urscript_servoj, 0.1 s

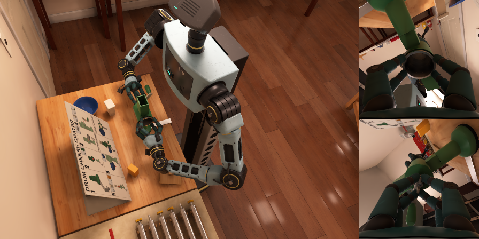R joints -47 39 1 113 132 -68 95, 223 -137 142, 17 99 0, -57 10 -82, 0, tips 20 -4 130, 19 10 129, -19 4 129, -19 -6 129. L joints 0 44 -49 106 -48 53 -47, 246 -10 142, -17 -99 0, 90 -16 42, 50, tips 19 33 130, 19 -33 130, -19 -32 130, -19 33 130. Torso joints 840. Base. Camera 548 602 1301, -33 -41 -85, -86 51 8
servoj([-0.8240, 0.6822, 0.0189, 1.9720, 2.3075, -1.1905, 1.6631]) # right
rq_move(255) # right
set_thumb([0.020, -0.004, 0.130]) # right
set_index([0.019, 0.010, 0.129]) # right
set_middle([-0.019, 0.004, 0.129]) # right
set_ring([-0.019, -0.006, 0.129]) # right
servoj([0.0015, 0.7660, -0.8612, 1.8560, -0.8331, 0.9269, -0.8161]) # left
rq_move(141) # left
set_thumb([0.019, 0.033, 0.130]) # left
set_index([0.019, -0.033, 0.130]) # left
set_middle([-0.019, -0.032, 0.130]) # left
set_ring([-0.019, 0.033, 0.130]) # left
set_torso([0.840])
set_base([0.000, 0.000, 0.0000])

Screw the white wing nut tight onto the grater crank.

servoj([-0.8189, 0.8361, -0.0642, 1.9725, 2.4516, -1.0933, 2.2376]) # right
set_thumb([0.018, 0.013, 0.120]) # right
set_index([0.019, -0.019, 0.110]) # right
set_middle([-0.019, -0.021, 0.111]) # right
set_ring([-0.019, 0.020, 0.112]) # right
servoj([-0.0709, 0.7138, -0.7619, 1.8611, -0.9345, 0.9737, -1.3508]) # left
rq_move(175) # left
set_thumb([0.019, 0.013, 0.125]) # left
set_index([0.028, -0.001, 0.119]) # left
set_middle([-0.010, 0.000, 0.119]) # left
set_ring([-0.010, 0.000, 0.118]) # left
set_base([0.000, 0.000, -0.0003])
